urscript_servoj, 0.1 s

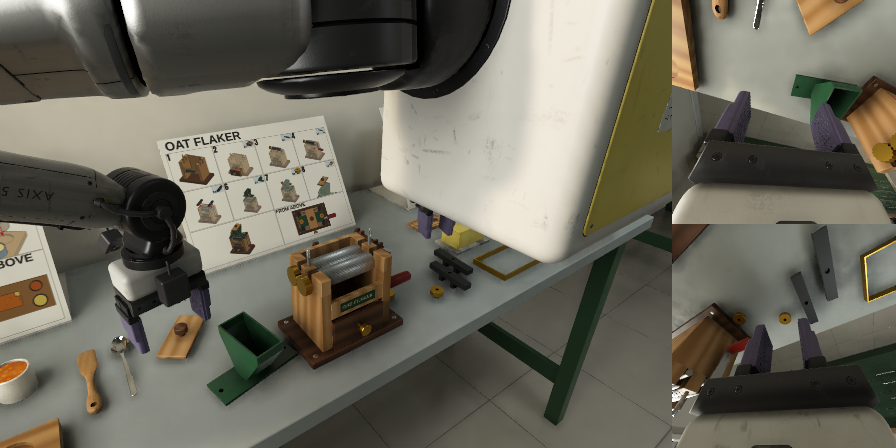R joints 84 41 -129 135 -128 65 -56, 290 -175 980, 2 0 -100, -32 -95 -1, 35. L joints 82 73 -124 134 -124 63 -97, 290 325 987, 0 0 -100, 20 -98 0, 75. Torso joints 582. Base. Camera -189 381 1349, 74 -50 -45, -56 -83 -1
servoj([1.4587, 0.7078, -2.2510, 2.3595, -2.2332, 1.1410, -0.9755]) # right
rq_move(161) # right
servoj([1.4274, 1.2661, -2.1722, 2.3429, -2.1653, 1.1020, -1.6989]) # left
rq_move(50) # left
set_torso([0.582])
set_base([0.000, 0.000, 0.0000])

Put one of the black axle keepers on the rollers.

servoj([1.3855, 0.7662, -2.2420, 2.3465, -2.2912, 1.1422, -1.1415]) # right
servoj([1.4197, 1.2606, -2.1747, 2.3362, -2.1734, 1.0950, -1.6943]) # left
set_torso([0.586])
set_base([0.000, 0.000, -0.0001])
